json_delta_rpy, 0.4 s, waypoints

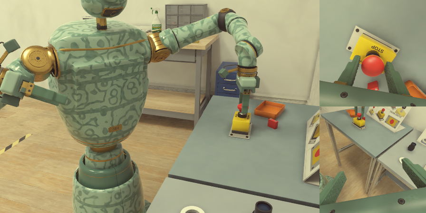R 451 -266 1100, 24 85 -47, 93 -7 35, 110. L 485 365 943, 1 0 -100, -78 62 0, 49. Base. Camera 1137 -410 1345, -78 50 -38, 54 84 -2

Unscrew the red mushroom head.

{"right": {"position": {"x": -0.1, "y": 0.0, "z": -0.1}}, "left": {"position": {"x": 0.4, "y": 0.0, "z": 0.2}, "rotation": {"roll": 0.0, "pitch": 0.0, "yaw": -46.3}}}
